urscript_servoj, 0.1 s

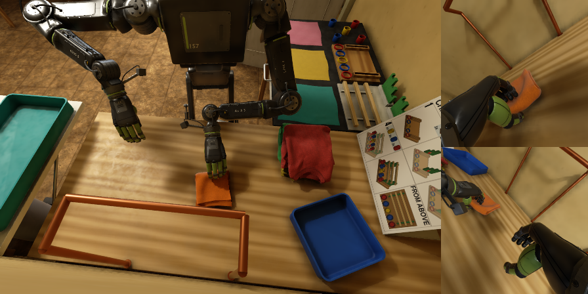R joints 53 92 -71 143 47 -44 53, 346 -259 153, 6 11 -99, 96 28 9, 50, tips 15 14 124, 21 79 125, 4 80 125, -13 80 121, -27 82 110. L joints 44 17 -87 105 -15 -90 90, 464 -3 28, 39 2 -92, -92 -6 -39, 36, tips 15 -22 125, 21 -72 125, 4 -72 125, -13 -73 122, -28 -75 110. Torso joints 443. Base. Camera 825 11 812, -52 3 -86, 5 100 0
servoj([0.9244, 1.6098, -1.2427, 2.4984, 0.8180, -0.7662, 0.9183]) # right
rq_move(122) # right
set_thumb([0.015, 0.014, 0.124]) # right
set_index([0.021, 0.079, 0.125]) # right
set_middle([0.004, 0.080, 0.125]) # right
set_ring([-0.013, 0.080, 0.121]) # right
set_little([-0.027, 0.082, 0.110]) # right
servoj([0.7762, 0.2995, -1.5189, 1.8251, -0.2535, -1.5671, 1.5667]) # left
rq_move(161) # left
set_thumb([0.015, -0.022, 0.125]) # left
set_index([0.021, -0.072, 0.125]) # left
set_middle([0.004, -0.072, 0.125]) # left
set_ring([-0.013, -0.073, 0.122]) # left
set_little([-0.028, -0.075, 0.110]) # left
set_torso([0.443])
set_base([0.000, 0.000, 0.0000])

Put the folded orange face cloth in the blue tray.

set_little([-0.027, 0.082, 0.109]) # right
servoj([0.7727, 0.2995, -1.5205, 1.8163, -0.2573, -1.5586, 1.5705]) # left
rq_move(160) # left
set_thumb([0.015, -0.021, 0.125]) # left
set_base([0.000, 0.000, 0.0001])
